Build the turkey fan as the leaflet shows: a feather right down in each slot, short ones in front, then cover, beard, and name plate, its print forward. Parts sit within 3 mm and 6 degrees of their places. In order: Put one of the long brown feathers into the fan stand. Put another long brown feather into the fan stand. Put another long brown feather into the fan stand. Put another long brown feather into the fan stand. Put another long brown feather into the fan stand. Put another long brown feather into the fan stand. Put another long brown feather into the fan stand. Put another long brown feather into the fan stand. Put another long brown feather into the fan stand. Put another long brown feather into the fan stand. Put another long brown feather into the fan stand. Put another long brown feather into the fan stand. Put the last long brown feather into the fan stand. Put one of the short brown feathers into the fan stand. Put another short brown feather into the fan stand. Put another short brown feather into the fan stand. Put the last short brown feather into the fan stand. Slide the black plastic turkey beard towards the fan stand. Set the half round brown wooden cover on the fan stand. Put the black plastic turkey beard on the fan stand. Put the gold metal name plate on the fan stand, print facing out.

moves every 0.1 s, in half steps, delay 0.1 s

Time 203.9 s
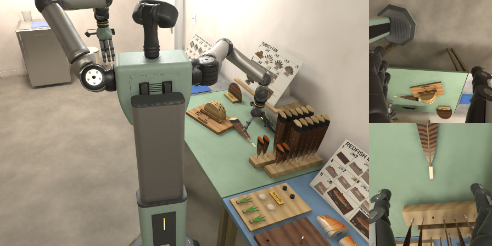C533 R611746623500600501594500535123t500428646i523602629m500570647r477603629e554629636 L398637632500600500464500593126t500576645i523426647m500426647r477426647e364561563

R497522497t500506500m500494500
R499520499t500509500m500494500r500501499
R499522499t500510500m500492500
R497522497t500509500m500491500r500501499
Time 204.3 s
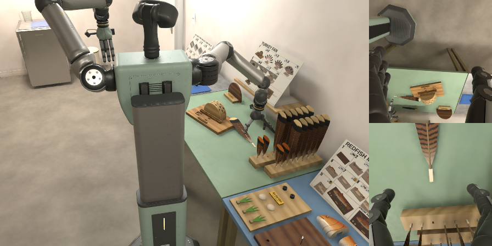C533 R611750623500600500594500535112t500434645i523603628m500564647r477602630e555632636 L398638632500600500464500593126t500576645i523426647m500426647r477426647e364561563

R500522497t500507500m500490500
R500520497t500506500m500489500
R497520497t500506499m500489500
R497522497t500506500m500490498
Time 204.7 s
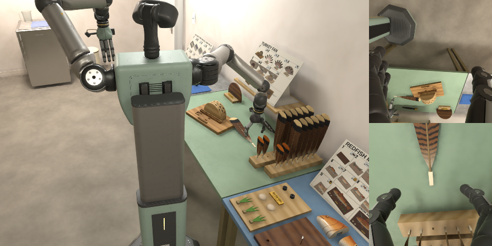C533 R611756623500600501594500535091t500444646i523603629m500552647r477601631e556636635 L398637632500600500464500593126t500576645i523426647m500426647r477426647e364561563

R497522497t500507499m500491495
R499520499t500508499m500495496
R499520499t500508496m500495493
R499522499t500509494m500494492
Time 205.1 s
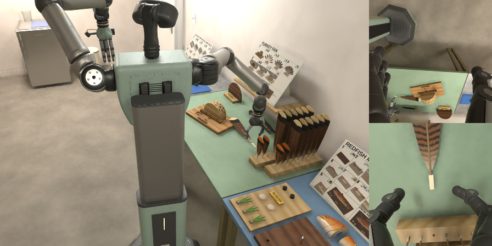C533 R611761623500600500594500535072t500451645i523603629m500540643r477601631e556640635 L398637632500600500464500593126t500576645i523426647m500426647r477426647e364561563

R499522499t500508491m500492489e491528497
R497522497499500499500t500509488
R497522497t500510489m500495496e489530497
R499520499t500509493m500495499
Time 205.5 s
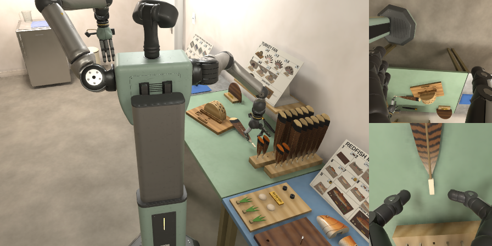C533 R610767623500600500594500535050t500463634i523603629m500531631r477601631e555647634 L398637632500600500464500593126t500576645i523426647m500426647r477426647e364561563

R500518497m500493500e491530494
R500516497t500504499m500494500
R497512497t500504500m500495500e490524496
R497508497t500505501m500495500
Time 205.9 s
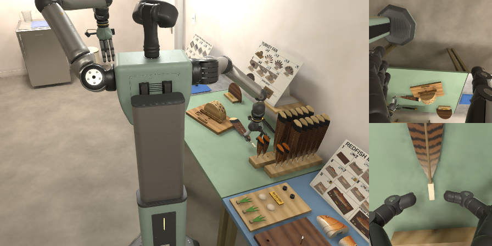C533 R611771623500600500594500534036t500471628i523603629m500525631r477601631e554652632 L398637632500600500464500593126t500576645i523426647m500426647r477426647e364561564

Rt500507501m500495500
Rt500505501
hold
Rt500503500
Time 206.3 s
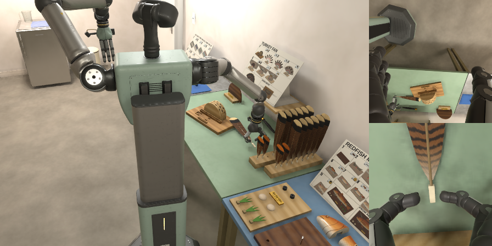C533 R610772623500600500594500535026t500477629i523603629m500520631r477601631e554653632 L398638632500600500464500593126t500576645i523426647m500426647r477426647e364561564

Rt500500499i500499501m500496499r500501499
R499498499m500499500
Rt500501500r500502498
Rm500501500
Rm500501500e494508500
R500500497t500501500i500501500
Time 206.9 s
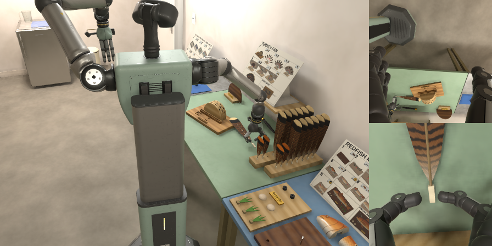C533 R610772623500600500594500535022t500478629i523602629m500518631r477601631e554653632 L398637632500600500464500593126t500576645i523426647m500426647r477426647e364561564

R500502497e493516499
R499506499
R497510497e493522493
R500510497
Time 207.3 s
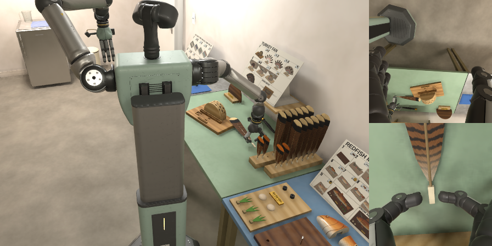C533 R611773623500600500594500535022t500479629i523602630m500519631r477601631e552656632 L398638632500600500464500593126t500576645i523426647m500426647r477426647e364561563

R500512497
R500508497
R500504497
hold
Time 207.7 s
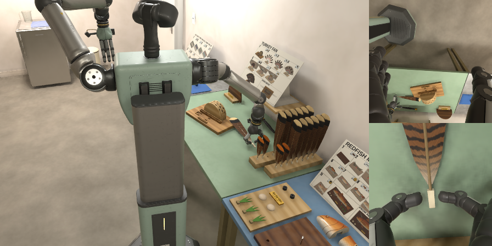C533 R611776623500600500594500534022t500479629i523601630m500519631r477601631e552659630 L398638632500600500464500593126t500576645i523426647m500426647r477426647e364561564

hold
hold
R499498499501500501500
hold
R500500497
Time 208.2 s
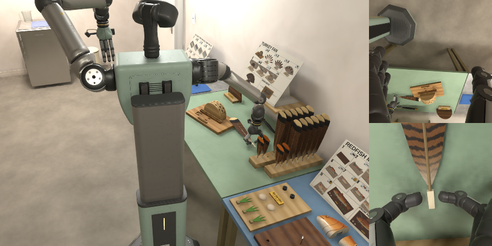C533 R611776623500600500594500535022t500479629i523601630m500519631r477601631e553659630 L398637632500600500464500593126t500576645i523426647m500426647r477426647e364561564

hold
R497500497
hold
R497500497
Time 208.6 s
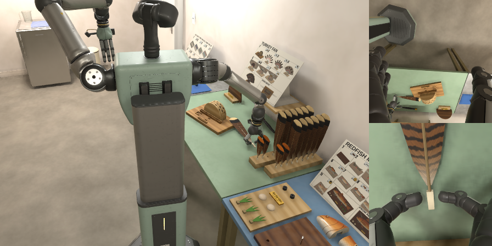C533 R611777623500600500594500534022t500479629i523601630m500519631r477601631e553659630 L398637632500600500464500593126t500576645i523426647m500426647r477426647e364561564

hold
R499500499
hold
R500500497
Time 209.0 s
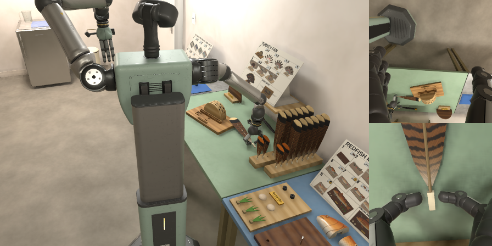C533 R611777623500600500594500534022t500479629i523601630m500519631r477601631e553660630 L398637632500600500464500593126t500576645i523426647m500426647r477426647e364561564

hold
R499498499
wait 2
Rt500504500m500496500r500502498
Rt500505500m500495500
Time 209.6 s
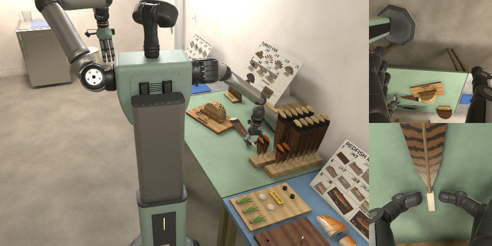C533 R611777623500600500594500534022t500479629i523601630m500519631r477601631e553660630 L398637632500600500464500593126t500576645i523426647m500426647r477426647e364561564

Rm500495500
Rt500504500m500495500
Rt500503500m500495500
Rt500503500m500495500
